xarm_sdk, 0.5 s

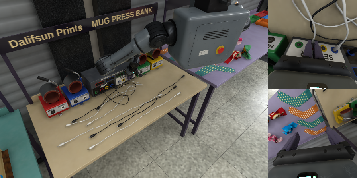R 540 -374 1342, 0 0 -100, 0 100 0, 94. L 399 284 853, 33 12 -94, -35 94 0, 11. Base. Camera -694 587 1730, 71 -22 -66, -30 -96 0
right.set_servo_cartesian([540.3, -374.3, 1342.1, -180.0, 0.0, 180.0])
right.set_gripper_position(850)
left.set_servo_cartesian([399.4, 283.9, 852.7, 180.0, 20.3, -159.7])
left.set_gripper_position(98)
base.move(0.0, 0.0, 0.0)

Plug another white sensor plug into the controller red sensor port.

right.set_servo_cartesian([540.7, -374.0, 1342.3, -180.0, 0.0, 180.0])
left.set_servo_cartesian([394.8, 283.0, 851.8, 179.9, 20.9, -159.6])
left.set_gripper_position(0)
